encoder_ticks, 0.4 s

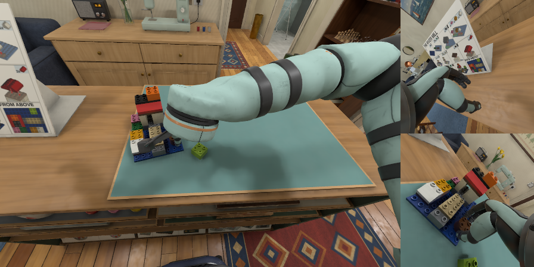R joints 121 48 -84 122 -143 92 -114, 498 5 34, 2 2 -100, 98 21 2, 24, tips 13 20 104, 19 57 105, 3 55 105. L joints 153 104 -103 136 130 -125 139, 437 322 151, 0 0 -100, -77 -64 0, 44, tips 12 -11 104, 18 -67 105, 3 -67 105. Torso joints 106. Base. Head -9 32. Camera 251 -12 346, 63 -13 -77, -14 -99 5
3419,2599,1094,3434,419,3100,755,24,13,20,104,19,57,105,3,55,105,3786,3231,872,3598,3531,627,3631,44,12,-11,104,18,-67,105,3,-67,105,106,0,0,2048,1951,2407

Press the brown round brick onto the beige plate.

3413,2595,1090,3434,412,3097,760,9,15,49,93,17,37,98,4,46,101,3785,3231,872,3596,3530,628,3630,44,12,-11,104,18,-68,105,3,-67,105,105,0,0,2048,1951,2407
